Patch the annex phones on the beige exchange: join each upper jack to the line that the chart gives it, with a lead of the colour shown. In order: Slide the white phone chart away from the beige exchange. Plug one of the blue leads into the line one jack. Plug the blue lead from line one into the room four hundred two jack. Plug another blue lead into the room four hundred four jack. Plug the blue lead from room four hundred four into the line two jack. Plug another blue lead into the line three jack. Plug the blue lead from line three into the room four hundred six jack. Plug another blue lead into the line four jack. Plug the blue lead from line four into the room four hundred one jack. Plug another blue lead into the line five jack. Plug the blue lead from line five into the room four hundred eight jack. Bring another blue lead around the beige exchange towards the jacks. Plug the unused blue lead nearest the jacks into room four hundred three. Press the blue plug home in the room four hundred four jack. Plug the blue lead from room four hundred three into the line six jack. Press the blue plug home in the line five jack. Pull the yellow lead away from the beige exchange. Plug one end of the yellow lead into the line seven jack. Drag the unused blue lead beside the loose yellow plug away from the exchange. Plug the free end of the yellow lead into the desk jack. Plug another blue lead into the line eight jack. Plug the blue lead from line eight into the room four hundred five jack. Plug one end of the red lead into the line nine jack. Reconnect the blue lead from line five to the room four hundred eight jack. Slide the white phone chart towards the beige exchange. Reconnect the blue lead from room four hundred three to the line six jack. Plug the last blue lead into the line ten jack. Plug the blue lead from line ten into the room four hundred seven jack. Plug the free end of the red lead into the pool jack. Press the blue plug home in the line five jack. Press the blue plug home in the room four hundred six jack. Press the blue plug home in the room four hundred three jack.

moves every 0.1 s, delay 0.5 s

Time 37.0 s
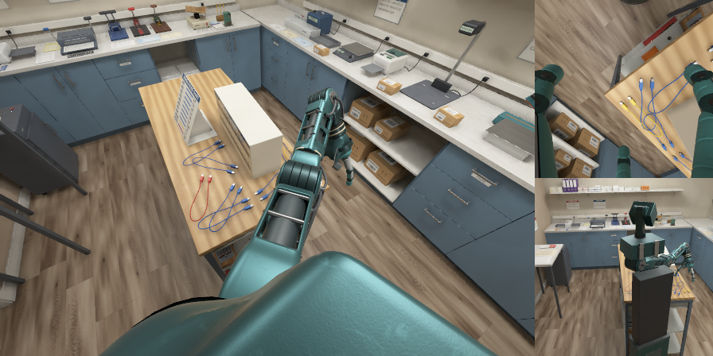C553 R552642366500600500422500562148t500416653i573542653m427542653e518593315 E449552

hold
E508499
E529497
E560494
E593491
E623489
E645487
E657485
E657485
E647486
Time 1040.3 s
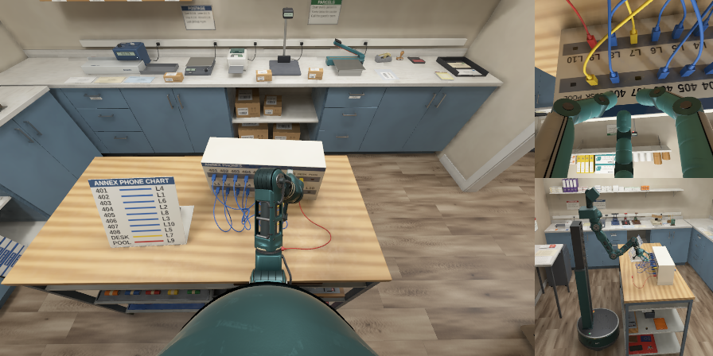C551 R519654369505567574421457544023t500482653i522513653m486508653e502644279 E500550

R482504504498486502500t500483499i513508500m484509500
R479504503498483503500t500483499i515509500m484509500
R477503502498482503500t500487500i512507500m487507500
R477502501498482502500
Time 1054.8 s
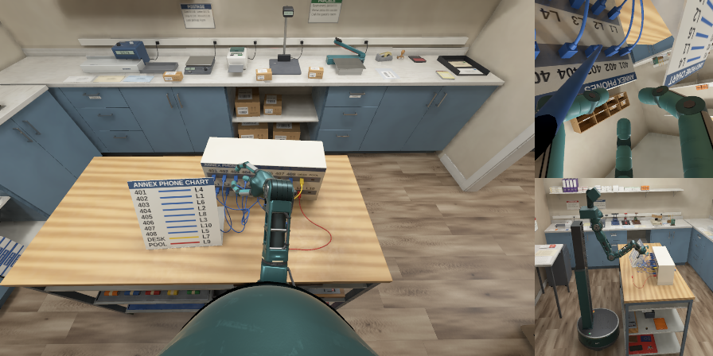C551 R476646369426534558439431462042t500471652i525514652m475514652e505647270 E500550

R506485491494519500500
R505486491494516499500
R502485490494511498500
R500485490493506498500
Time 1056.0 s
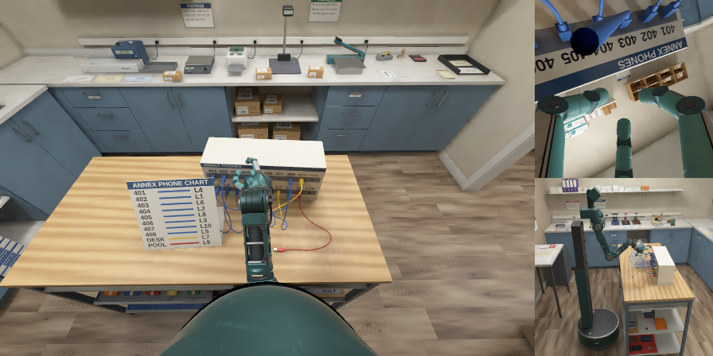C551 R482642373461525588433426492042t500471652i525514652m475514652e499649263 E500550

hold
hold
hold
hold
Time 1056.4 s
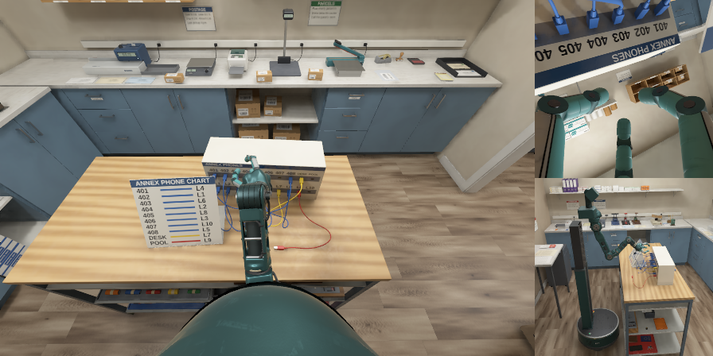C551 R482638374462529588432427495042t500471652i525514652m475514652e499648271 E500550

hold
hold
hold
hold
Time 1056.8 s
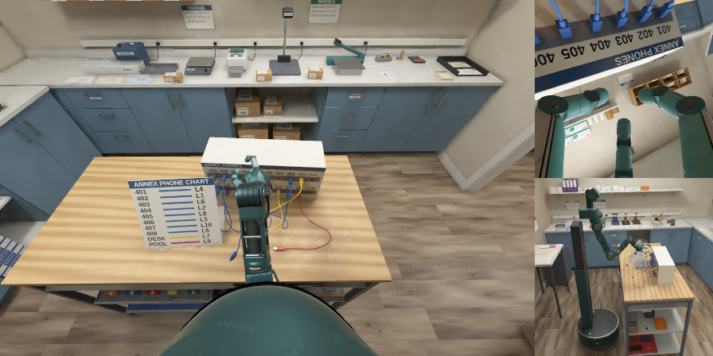C551 R482639373462531587432427497042t500471652i525514652m475514652e498648270 E500550

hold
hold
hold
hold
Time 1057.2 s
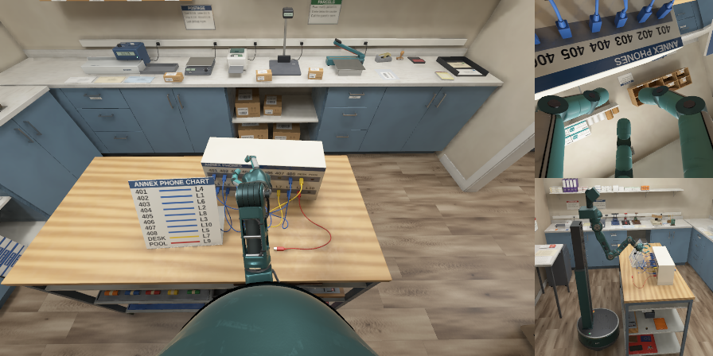C551 R482639373462531587432427497042t500471652i525514652m475514652e499648270 E500550

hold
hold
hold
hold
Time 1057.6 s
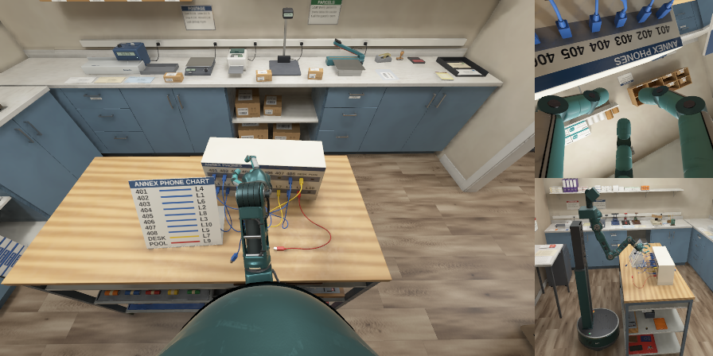C551 R482639373462531587432427497042t500471652i525514652m475514652e499648270 E500550

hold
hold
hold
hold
